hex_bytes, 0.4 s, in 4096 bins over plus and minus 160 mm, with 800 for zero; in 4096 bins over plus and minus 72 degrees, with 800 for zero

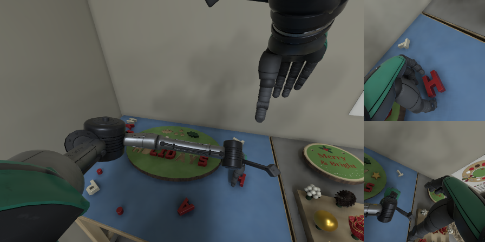R 157 140 271, 0 100 0, 55 0 84, 96, tips 15 -12 123, 21 106 124, 4 106 125, -13 107 122, -28 104 102. L 182 499 376, -1 100 0, -49 0 -87, 43, tips 15 -7 125, 15 -86 125, 7 -44 74, -10 -40 66, -21 -39 59. Base. Head 33 29. Camera 521, -2 55 84, 100 5 0

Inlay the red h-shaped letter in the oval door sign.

8008008008008008000008008008008008008008008008008008008008008008007FF7FE8088008008009D28007C9800800843800800800800800800800800800800800800800800800
